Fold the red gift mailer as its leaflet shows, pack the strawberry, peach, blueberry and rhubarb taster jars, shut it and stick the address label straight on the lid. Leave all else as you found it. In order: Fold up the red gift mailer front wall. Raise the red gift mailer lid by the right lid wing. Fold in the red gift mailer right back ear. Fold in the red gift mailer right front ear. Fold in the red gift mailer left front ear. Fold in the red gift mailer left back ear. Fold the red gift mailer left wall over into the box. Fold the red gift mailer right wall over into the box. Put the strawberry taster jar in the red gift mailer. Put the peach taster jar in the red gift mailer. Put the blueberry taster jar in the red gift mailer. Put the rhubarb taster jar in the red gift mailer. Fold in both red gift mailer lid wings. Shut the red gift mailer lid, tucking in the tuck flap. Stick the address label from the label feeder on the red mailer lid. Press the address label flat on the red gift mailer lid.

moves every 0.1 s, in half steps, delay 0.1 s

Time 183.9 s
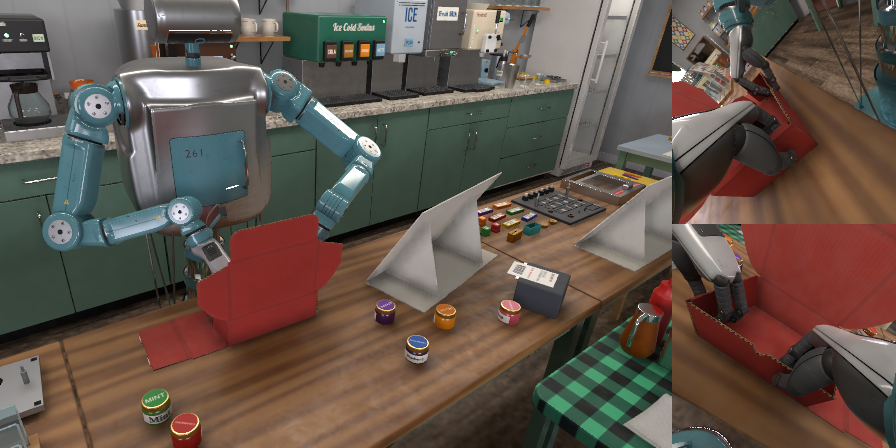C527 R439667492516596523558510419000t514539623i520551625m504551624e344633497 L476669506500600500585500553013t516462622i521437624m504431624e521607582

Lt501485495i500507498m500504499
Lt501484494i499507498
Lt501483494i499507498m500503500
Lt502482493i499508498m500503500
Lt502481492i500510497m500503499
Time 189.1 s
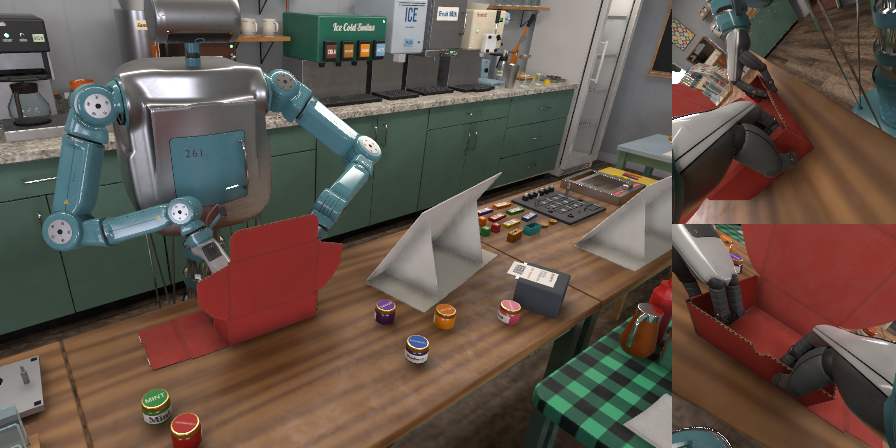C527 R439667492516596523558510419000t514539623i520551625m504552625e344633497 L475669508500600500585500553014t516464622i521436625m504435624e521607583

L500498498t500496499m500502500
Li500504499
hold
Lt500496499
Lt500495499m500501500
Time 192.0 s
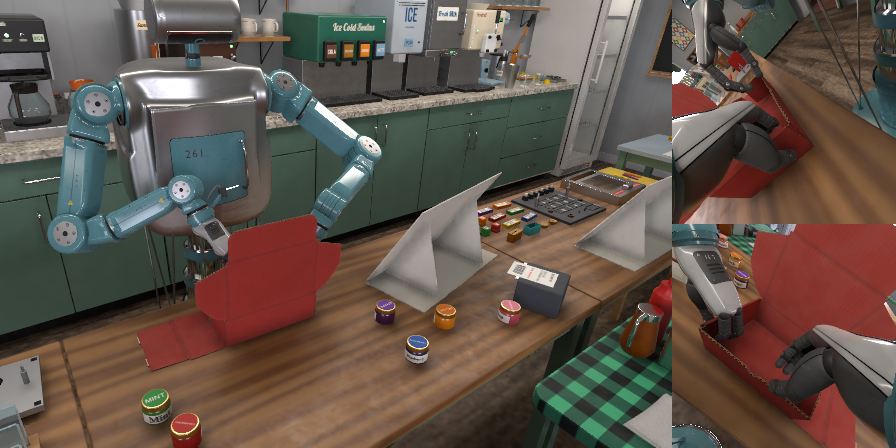C527 R441653491511598519566507425019t515530624i521564625m504565625e351631490 L475669507500600500585500553005t516460623i521440625m504440625e521607583

R523492488483472506500t501505499i500497500m500498500
R523494490483472506500t500502500i500497500
R523492492483472506500t500503500i500499500m500499500
R521492490483470506500t500497501
R521492488483472504500t500501500i500499500
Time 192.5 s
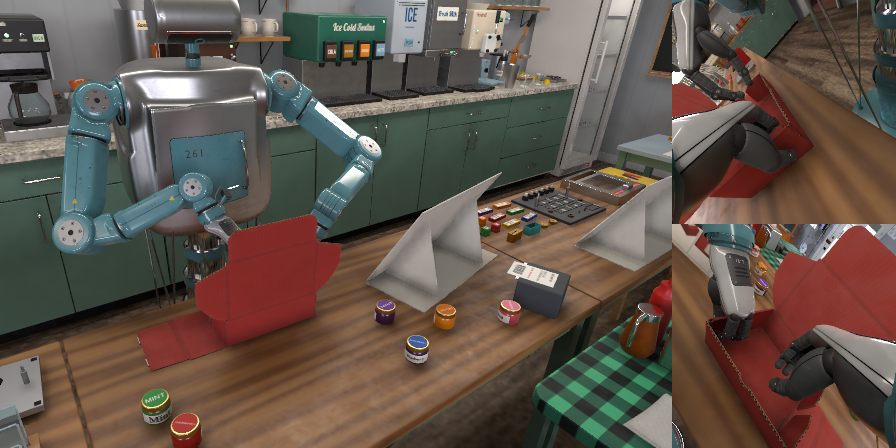C527 R447651488502600506582502443016t515532624i521563625m504563625e358628484 L475669507500600500585500553005t516461623i521440625m504440625e521607583

R521494490483472504500t500505498i500496499m500498499
R521492490483472506500t500502500i500498500m500497500
R521492490483472506500t500502500m500499500
R523494492485472505500t500496501i500502501
R527496495490470503500t500499500i500501500
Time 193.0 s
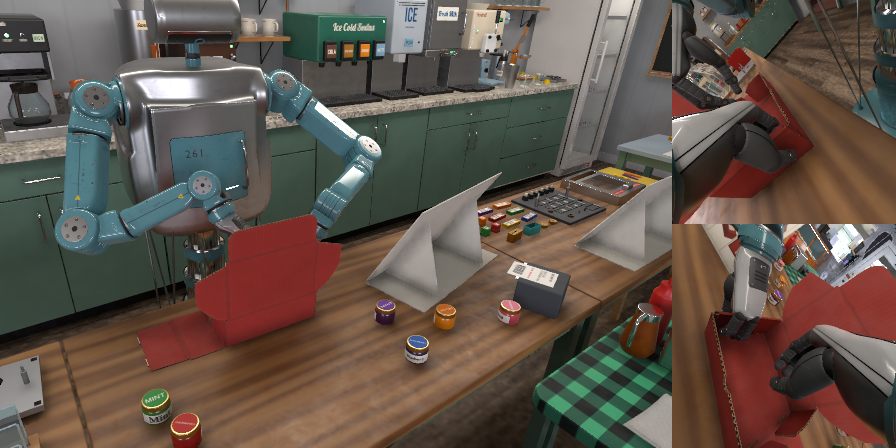C527 R452649485497599490594500466012t515534624i521561625m504561625e364623478 L475669507500600500585500553005t516461623i521440625m504440625e521607583

R530496497494468503500t500507498i499495498m500497499
R534498498502468502500t500502500i500497500m500497500
R538500500506468501500t500502501i500498501m500496501
R540500500508468499500t500500501i500499501m500497501
R540500502508468499500t500503500i500496500m500495500e526476483
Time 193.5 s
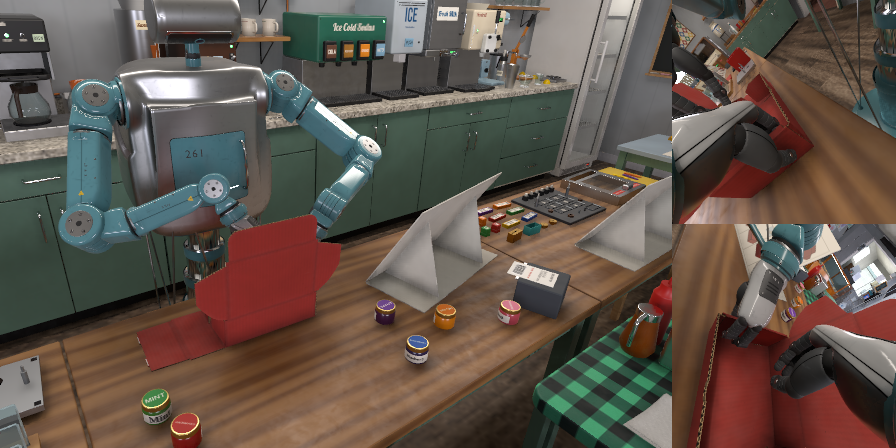C527 R460648484498599486600501494008t515536624i521559625m504558625e369619473 L475669507500600500585500553005t516461623i521440625m504440625e521607583

R540500500508468499500t500504500i500495500m500494500 Lt501493498
R544502503508468499500i500495500m500495500
R551504513508466501500t500503500i500495500
R556510524508468501500t500503500
R561520533506474501500t501508497i500494497m500496498
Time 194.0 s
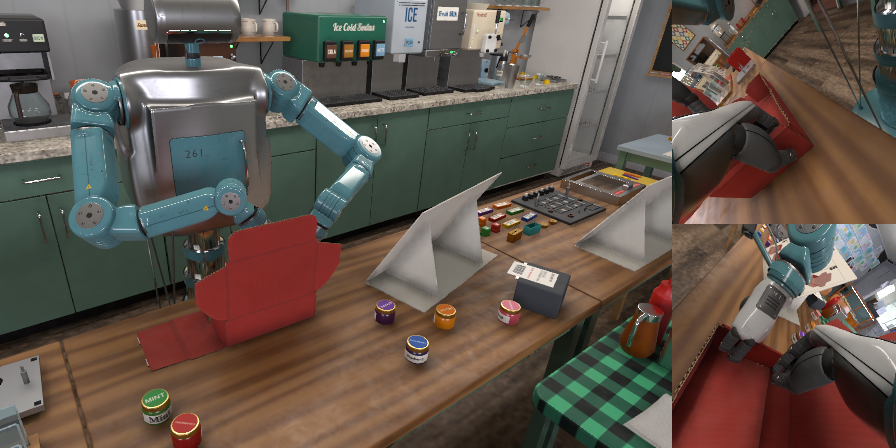C527 R472649485501600493597501523000t515540624i521553626m504551626e379613470 L475669507500600500585500553005t516460623i521440625m504440625e521607583

R555524532504482500500t502518493i499488495m501493497
R532516519502490500500t503527487i498482491m501491495
R509506507t504527487i498481491
Rt504525487m500493496
hold
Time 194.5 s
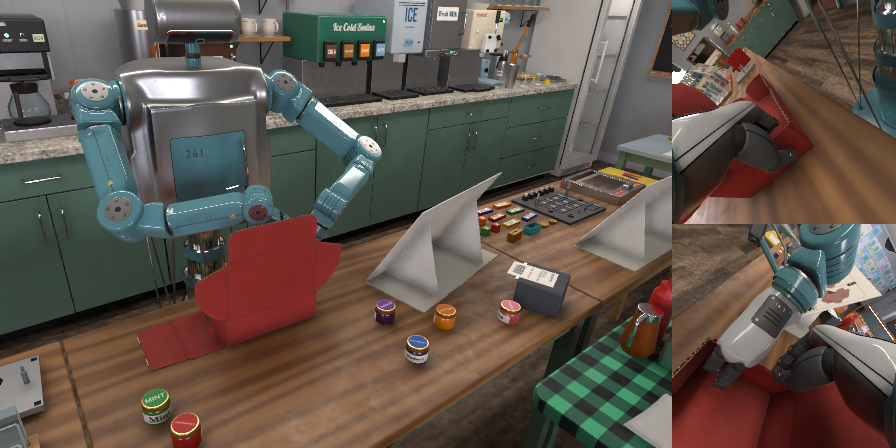C527 R482653491501600496593501537000t515545623i521551625m505548624e390611474 L475669507500600500585500553005t516460623i521440625m504440625e521607583

hold
R502504500
R504512502m501493496
R506516503
R504514502
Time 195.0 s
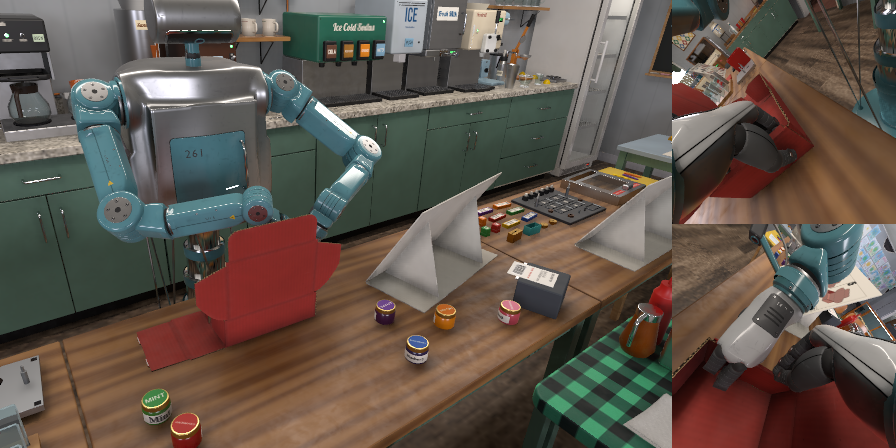C527 R483654491501600496593500537000t514546623i520552625m504548624e390612474 L475669507500600500585500553005t516460623i521440625m504440625e521607583

R500512500
R498512500
R498516500
R498518500
R498520500
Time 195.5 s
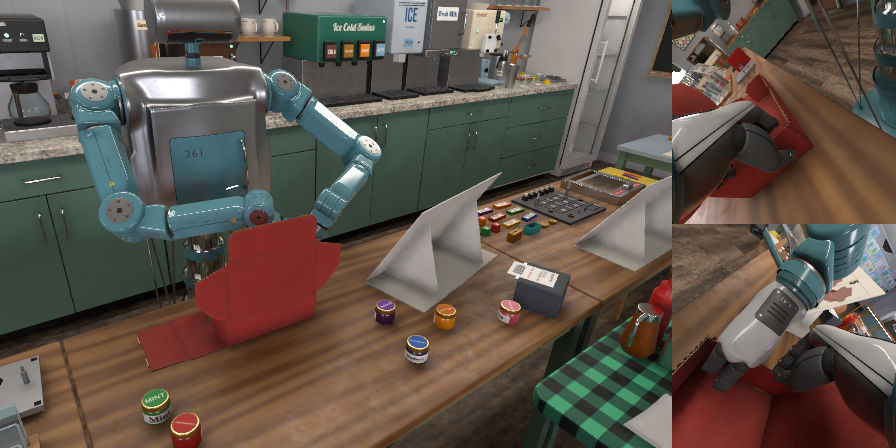C527 R483656491502600496593499537000t514545623i520552625m505547623e390612475 L475669507500600500585500553005t516460623i521440625m504440625e521607583

Rt504523488i499482491
R496518500t503518492i500485493m500496499
Rt503516493i499487494m500498499
Rt502513495i497490496m500498500
Rt502512495i496491496m500499500
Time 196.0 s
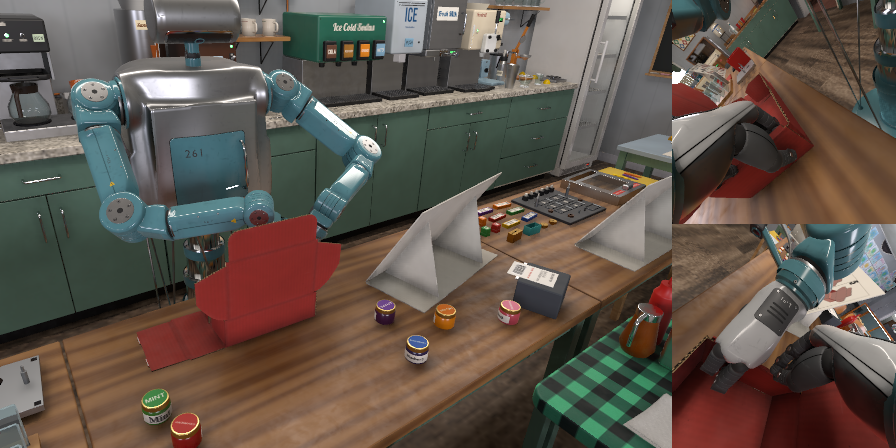C527 R484656492502600496593499537000t515545623i524550625m505546623e390613475 L475669507500600500585500553005t516460623i521440625m504440625e521607583

R496520500t502514494
R496522500t502515494i497489495
R494524497t503516493m500498499
R494526497t502513495i499489496
R494528497t502511496i500490496
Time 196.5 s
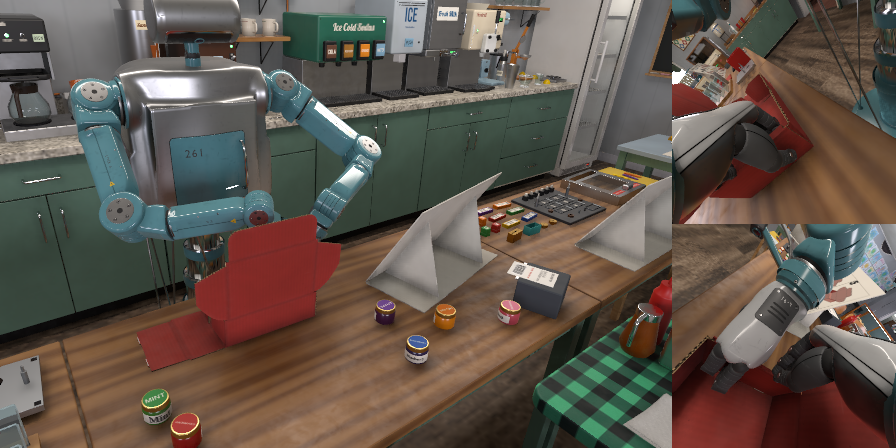C527 R484656492503600496593499537000t514545623i520551625m504545622e390613475 L475669508500600500585500553005t516460623i521440625m504440625e521607583

R494528497t502512495m500499500 Lt501492497i499506498m501504498
Rt502514494i498490495
Rt503515494i498489495m500498500
Ri499488495
Rt503516493i499487494
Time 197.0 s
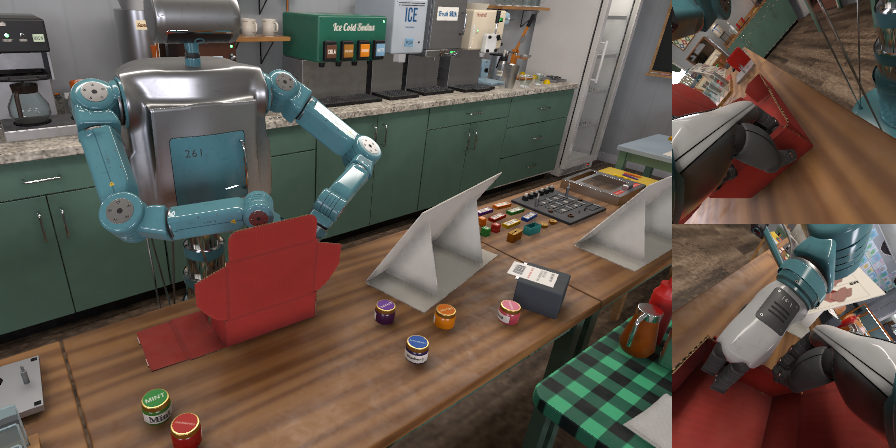C527 R484656492503600496593499537000t514545623i520551625m504545622e390613476 L475669508500600500585500553005t516460623i521440625m505440625e521607583

Rt503517492i499486494
Rt503518492m501498499
Rt503519491i498485493m501497499
Rt503520491
Rt502521490
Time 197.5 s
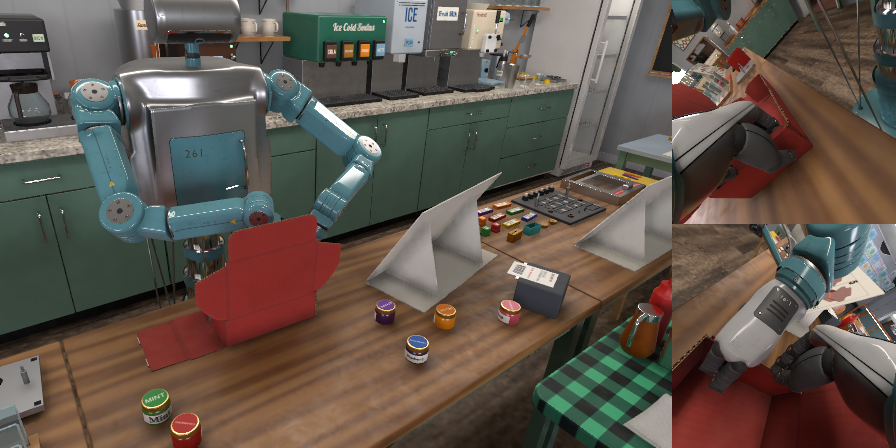C527 R484656491503600496593498537000t516545623i524550625m505545623e390613475 L475669508500600500585500553005t516460623i521440625m505440625e521607583

Rt502521490i495485493m500496498
Rt502522489i495484492
Rt503523489
Rt504523488i499481490m500495497
hold
hold
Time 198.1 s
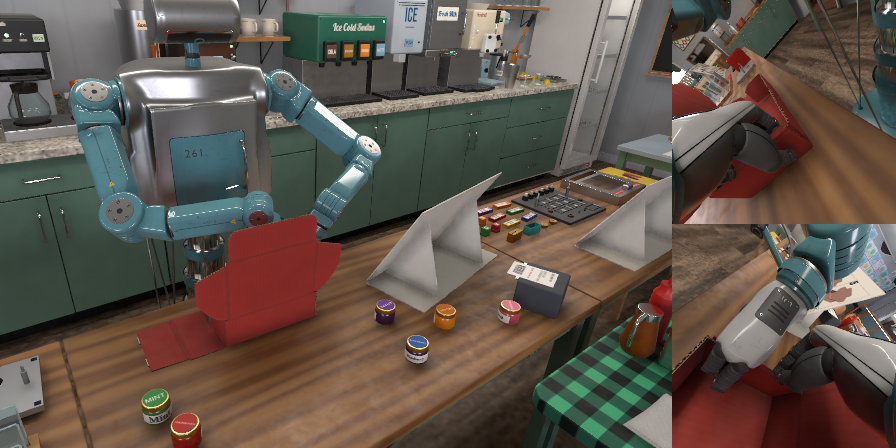C527 R484656492503600497593499537000t514546622i519552625m505544623e390613475 L475669508500600500585500553005t516460623i521440625m505440625e521607583

hold
Rt504523488
Lt502492497m500503499
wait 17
R492510497
R492494497
R494480497
R496470498
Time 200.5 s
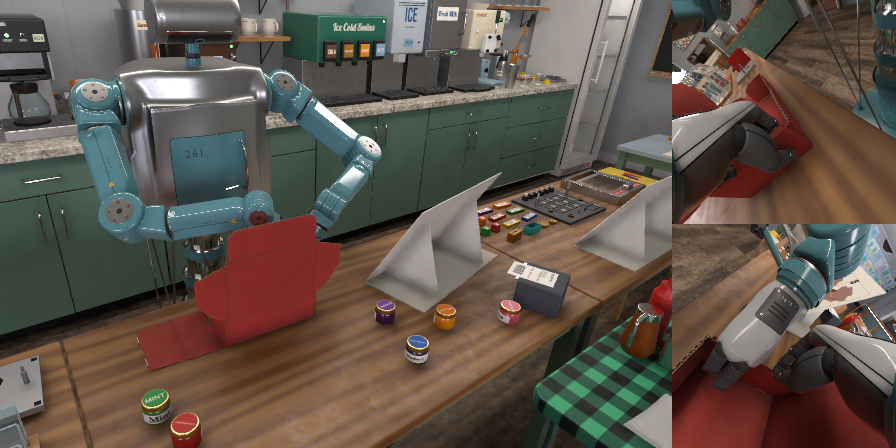C527 R483656491501600496593500537000t514547622i520552625m504545623e390613475 L474669507500600500585500553005t516460623i521440625m505440625e521607583

R498478500m501496498
hold
hold
Rm500496497
hold
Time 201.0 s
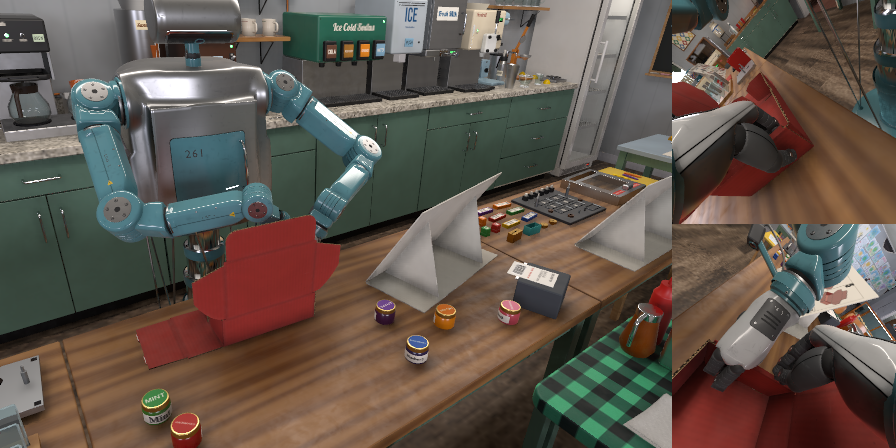C527 R482652491501600496593500537000t514547622i520552625m504545623e390611474 L475668507500600500585500553005t516460623i521440625m505440625e521607583

L498500500t501496499i500502500m500502500
L496498500t499500500i500501500m500501500
L496496498t500501500i500499500m500499500
Lt500501500i500498500m500498500
Lt500502500i500497500m500497500
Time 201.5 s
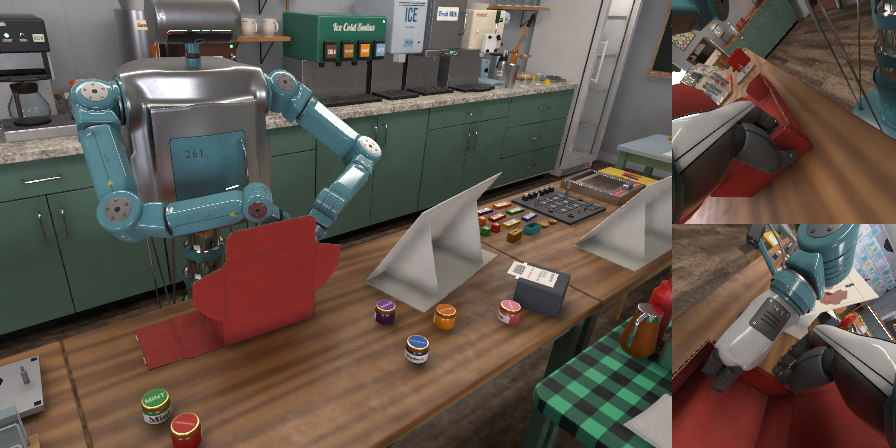C527 R482652491501600496593500537000t514548622i520552625m503545622e390611474 L474668507500600500585500553008t516462623i521439625m505439625e521607583

Lt500502500i500497500m500497500
Lt500509501i500494500m500494500
Lt500510501
Lt500509501
Lm499499500
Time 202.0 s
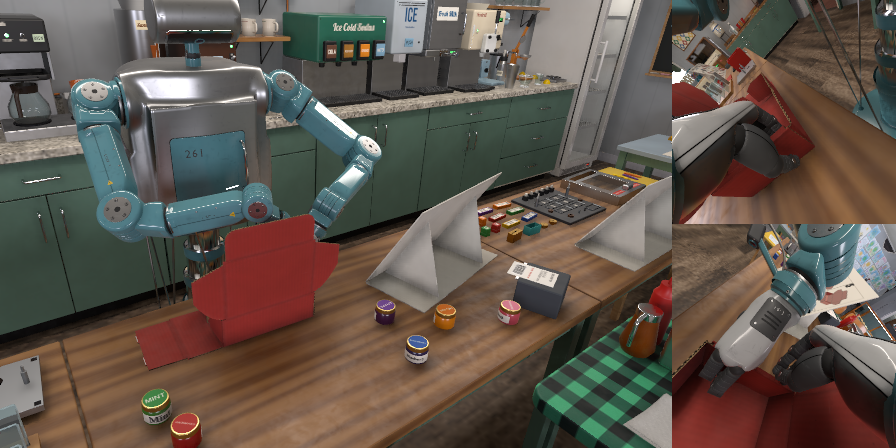C527 R482652491501600496593500537000t514548622i520552625m503545622e390611474 L474668507500600500585500553023t516471624i521432625m505432625e521607583

hold
L500498500t500502500i500499500m499499500
L500496500t500502500
L500496500i500499500m500499500
hold
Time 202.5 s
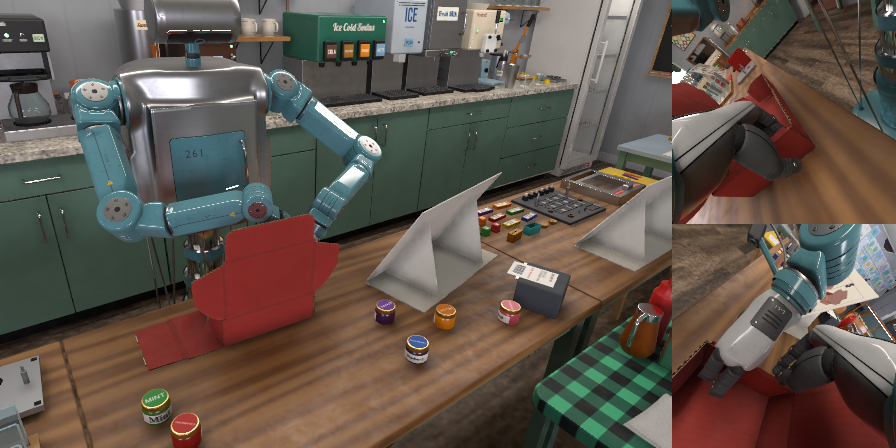C527 R482652491501600496593500537000t514548622i520552625m503545622e390611474 L474667507500600500585500553029t515475624i521431626m504431625e521607583

hold
R500514500
R500526500
R500530500
R500524500
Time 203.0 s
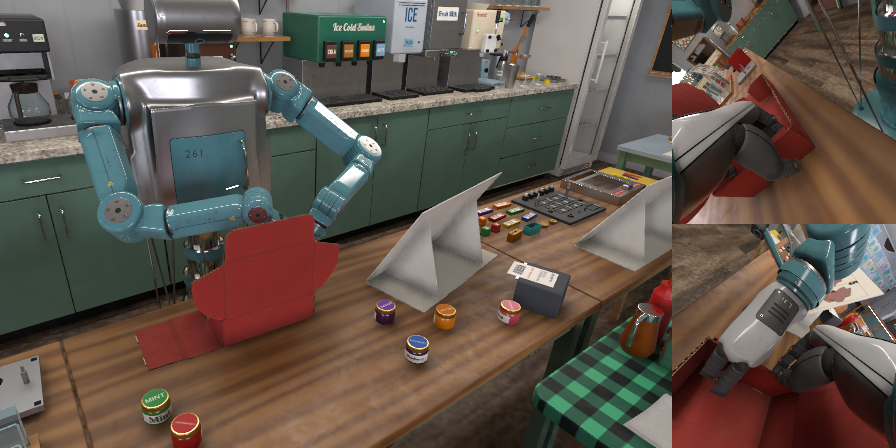C527 R482655491501600496593500537000t514548622i520552625m503545622e390612475 L474667507500600500585500553030t515476624i521431626m504431625e521607583

R500522500t505521489i499481491m502495498
R498528500t505522489m502496498
R496530500
Rm500495497
L502500500
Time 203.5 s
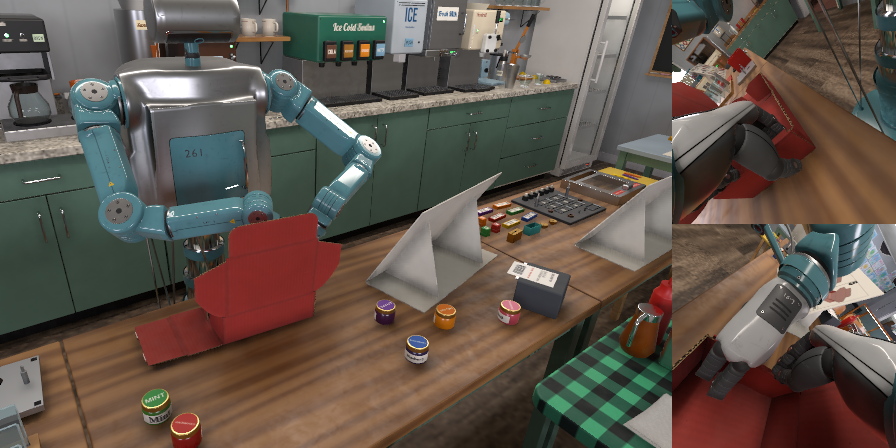C527 R483656491503600497593498537000t515547622i521551625m505546623e390613475 L474667507500600500585500553030t515476624i521431626m504431625e521607583

hold
hold
hold
hold
hold
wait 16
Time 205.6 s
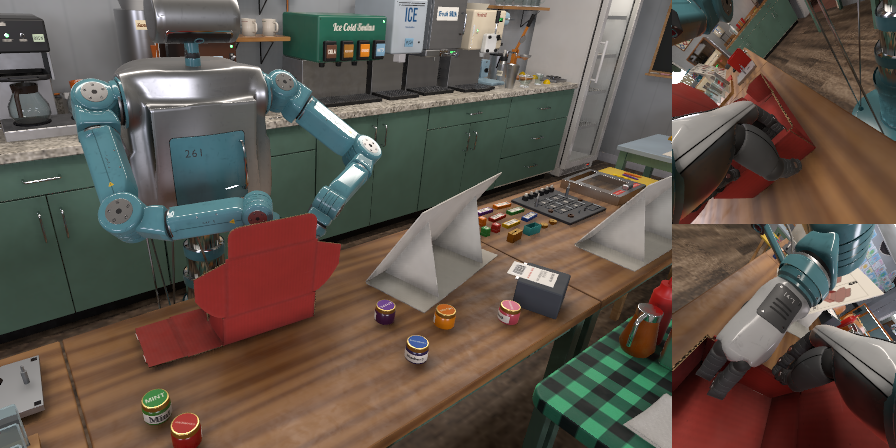C527 R483656492503600497593498537000t514547622i521551625m504546623e390613475 L474667507500600500585500553030t515476624i521431626m504431625e521607583

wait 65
R494530497
hold
hold
hold
hold
hold
hold
hold
hold
hold
hold
hold
hold
hold
hold
hold
R494516497
R494502497
R496486500
R498474500
